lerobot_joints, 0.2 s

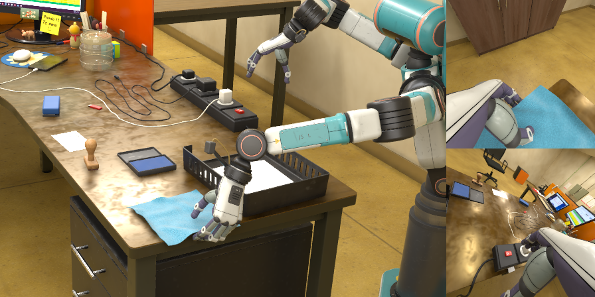R joints 127 14 -82 102 -105 97 -93, 547 80 171, 0 0 -100, 100 0 0, 93, tips 15 -10 122, 21 103 119, 4 105 123, -13 105 119, -28 101 98. L joints -10 106 8 70 90 -55 126, 558 719 14, 66 -10 -75, 40 -79 46, 42, tips 15 -17 122, 21 -76 123, 4 -73 123, -13 -72 119, -28 -77 107. Torso joints 144. Camera 167 2120 858, 22 -89 -41, -96 -26 5
{"right_j1.pos": 127.2, "right_j2.pos": 13.7, "right_j3.pos": -82.1, "right_j4.pos": 102.4, "right_j5.pos": -104.6, "right_j6.pos": 97.2, "right_j7.pos": -93.3, "right_grip.pos": 100, "right_thumb_x.pos": 14.8, "right_thumb_y.pos": -9.7, "right_thumb_z.pos": 122.0, "right_index_x.pos": 21.3, "right_index_y.pos": 103.4, "right_index_z.pos": 119.1, "right_middle_x.pos": 3.9, "right_middle_y.pos": 105.1, "right_middle_z.pos": 122.9, "right_ring_x.pos": -12.6, "right_ring_y.pos": 105.4, "right_ring_z.pos": 119.5, "right_little_x.pos": -28.4, "right_little_y.pos": 101.5, "right_little_z.pos": 98.4, "left_j1.pos": -10.3, "left_j2.pos": 106.0, "left_j3.pos": 8.0, "left_j4.pos": 70.0, "left_j5.pos": 89.7, "left_j6.pos": -54.9, "left_j7.pos": 126.2, "left_grip.pos": 45, "left_thumb_x.pos": 15.3, "left_thumb_y.pos": -17.2, "left_thumb_z.pos": 122.1, "left_index_x.pos": 20.7, "left_index_y.pos": -76.4, "left_index_z.pos": 123.1, "left_middle_x.pos": 4.1, "left_middle_y.pos": -72.7, "left_middle_z.pos": 122.9, "left_ring_x.pos": -12.6, "left_ring_y.pos": -72.2, "left_ring_z.pos": 119.2, "left_little_x.pos": -27.9, "left_little_y.pos": -76.9, "left_little_z.pos": 107.4, "t1.pos": 143.9}

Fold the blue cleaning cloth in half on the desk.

{"right_j1.pos": 127.2, "right_j2.pos": 13.7, "right_j3.pos": -82.1, "right_j4.pos": 102.4, "right_j5.pos": -104.6, "right_j6.pos": 97.2, "right_j7.pos": -93.3, "right_grip.pos": 100, "right_thumb_x.pos": 14.8, "right_thumb_y.pos": -9.7, "right_thumb_z.pos": 122.0, "right_index_x.pos": 21.3, "right_index_y.pos": 103.4, "right_index_z.pos": 119.1, "right_middle_x.pos": 3.9, "right_middle_y.pos": 105.1, "right_middle_z.pos": 122.9, "right_ring_x.pos": -12.6, "right_ring_y.pos": 105.3, "right_ring_z.pos": 119.5, "right_little_x.pos": -28.4, "right_little_y.pos": 101.5, "right_little_z.pos": 98.4, "left_j1.pos": -9.9, "left_j2.pos": 105.8, "left_j3.pos": 8.0, "left_j4.pos": 69.6, "left_j5.pos": 89.8, "left_j6.pos": -55.2, "left_j7.pos": 125.6, "left_grip.pos": 37, "left_thumb_x.pos": 15.3, "left_thumb_y.pos": -21.2, "left_thumb_z.pos": 122.1, "left_index_x.pos": 20.7, "left_index_y.pos": -70.2, "left_index_z.pos": 123.1, "left_middle_x.pos": 4.1, "left_middle_y.pos": -67.7, "left_middle_z.pos": 122.9, "left_ring_x.pos": -12.6, "left_ring_y.pos": -68.3, "left_ring_z.pos": 119.2, "left_little_x.pos": -27.9, "left_little_y.pos": -72.0, "left_little_z.pos": 107.8, "t1.pos": 143.9}
